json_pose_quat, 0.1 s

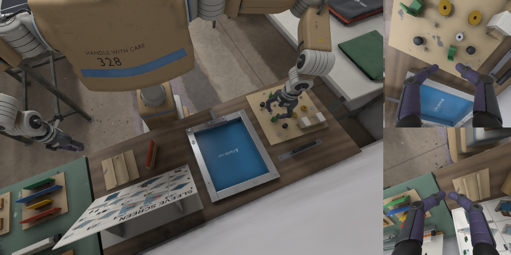R 260 -310 162, 0 0 -100, 20 98 0, 4, tips 0 -11 146, 0 10 146. L 257 522 86, -1 -1 -100, 81 59 -1, 34, tips 0 25 146, 0 -25 147. Base. Camera 582 132 836, -42 2 -91, 20 98 -7
{"right": {"position": [0.260, -0.310, 0.162], "rotation": [0.000, -0.103, -0.995, 0.001], "gripper": 0.004, "thumb": [0.000, -0.011, 0.146], "index": [0.000, 0.010, 0.146]}, "left": {"position": [0.257, 0.522, 0.086], "rotation": [0.001, -0.453, -0.891, 0.005], "gripper": 0.034, "thumb": [0.000, 0.025, 0.146], "index": [0.000, -0.025, 0.147]}, "base": [0.000, 0.000, 0.000]}

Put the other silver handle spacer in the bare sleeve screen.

{"right": {"gripper": 0.005}, "left": {"position": [0.254, 0.568, 0.076], "rotation": [-0.001, -0.474, -0.880, 0.001]}}
